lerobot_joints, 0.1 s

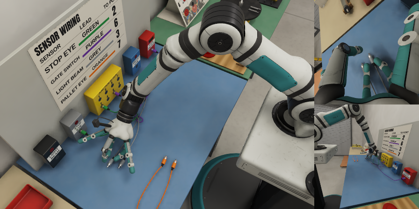R joints -18 49 100 79 48 42, 569 361 48, -1 76 -65, 1 -65 -76, 42, tips 0 -29 147, 113 -37 129, 17 23 147, -17 24 147, -113 -37 129. Torso joints 687. Base. Camera 207 618 958, 30 -49 -82, -86 -51 -1
{"j1.pos": -18.3, "j2.pos": 48.9, "j3.pos": 99.6, "j4.pos": 79.1, "j5.pos": 47.6, "j6.pos": 42.2, "grip.pos": 26, "thumb_x.pos": 0.0, "thumb_y.pos": -29.2, "thumb_z.pos": 146.6, "index_x.pos": 113.2, "index_y.pos": -36.9, "index_z.pos": 128.8, "middle_x.pos": 16.7, "middle_y.pos": 23.1, "middle_z.pos": 146.6, "ring_x.pos": -16.9, "ring_y.pos": 23.8, "ring_z.pos": 146.7, "little_x.pos": -112.7, "little_y.pos": -36.8, "little_z.pos": 129.3, "t1.pos": 687.5, "forward.pos": 0.0, "left.pos": 0.0, "turn_left.pos": 0.0}

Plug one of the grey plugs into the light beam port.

{"j1.pos": -18.4, "j2.pos": 49.5, "j3.pos": 99.3, "j4.pos": 79.4, "j5.pos": 47.4, "j6.pos": 42.0, "grip.pos": 27, "thumb_x.pos": 0.0, "thumb_y.pos": -29.5, "thumb_z.pos": 146.6, "index_x.pos": 113.3, "index_y.pos": -36.5, "index_z.pos": 129.4, "middle_x.pos": 16.7, "middle_y.pos": 23.2, "middle_z.pos": 146.6, "ring_x.pos": -17.6, "ring_y.pos": 23.8, "ring_z.pos": 146.4, "little_x.pos": -112.4, "little_y.pos": -36.6, "little_z.pos": 129.4, "t1.pos": 687.5, "forward.pos": 0.0, "left.pos": 0.0, "turn_left.pos": 0.0}
